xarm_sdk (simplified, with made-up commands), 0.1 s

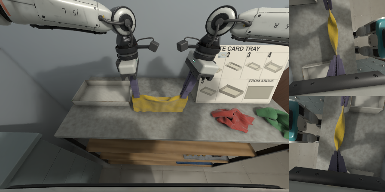R 438 -171 1033, -10 11 -99, 99 -2 -10, 2. L 442 34 1031, -10 -10 -99, -99 2 10, 2. Base. Head 0 49. Camera 148 0 1353, 66 0 -75, 0 -100 0
right.set_servo_cartesian([438.4, -171.5, 1032.5, -174.0, -6.0, 88.0])
right.set_gripper_position(16)
left.set_servo_cartesian([441.6, 33.9, 1031.2, 174.2, -5.9, -90.7])
left.set_gripper_position(14)
base.move(0.0, 0.0, 0.0)
head.move(0.0, 48.6)

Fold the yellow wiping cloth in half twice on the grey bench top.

right.set_servo_cartesian([437.4, -172.0, 1032.5, -174.0, -6.0, 88.0])
right.set_gripper_position(35)
left.set_servo_cartesian([440.1, 33.9, 1031.2, 174.2, -5.9, -90.7])
left.set_gripper_position(0)
base.move(-0.1, 0.0, 0.0)
head.move(0.2, 48.5)
